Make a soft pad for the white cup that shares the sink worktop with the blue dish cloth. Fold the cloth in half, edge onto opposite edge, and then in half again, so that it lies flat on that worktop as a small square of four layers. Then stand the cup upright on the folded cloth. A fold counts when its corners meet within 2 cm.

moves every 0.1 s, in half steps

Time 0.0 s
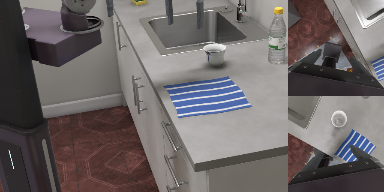C527 R523645664500600500583500445110e474540645 L441641711500600500583500444110e392536694

R496498499 L496498499
R498502499 L496504499
R498514499e500516500 L498516499e500516500
R497530501e500534500 L498532499e500534500
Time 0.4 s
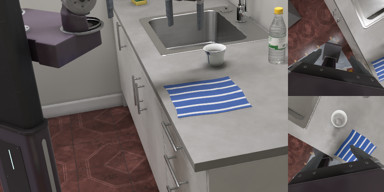C527 R523647664500600500583500445110e475541645 L441644711500600500583500444110e392537694

R496544501e500544500 L497544501e500544500
R497550501e504546501 L497550501e504546501
R496550499e504546501 L496550501e504544501
R496542499e500542500 L496542499e500542500
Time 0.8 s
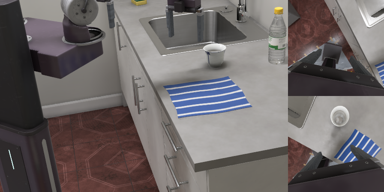C527 R523658664500600500583500445110e475550645 L441655711500600500583500444110e393547694

R496538499e500542500 L496540499e498542499
R498538499e498542499 L496540499e498542499
R498540499e500544500 L498542499e500544500
R498538499e498542499 L498538499e498542499
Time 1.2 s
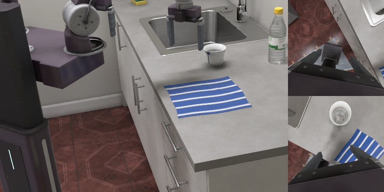C527 R523667664500600500583500445110e475559645 L441663711500600500583500444110e393556694

R496530501e494538498 L498530499e494540498
R496514501e494524498 L498514499e494524498
hold
R498498499
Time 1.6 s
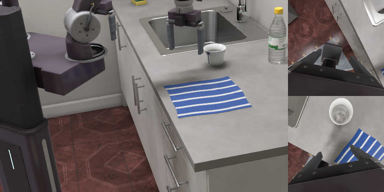C527 R523669664500600500583500445110e474565645 L441666711500600500583500444110e392561694

hold
hold
hold
R501500496500510500497 L496500501
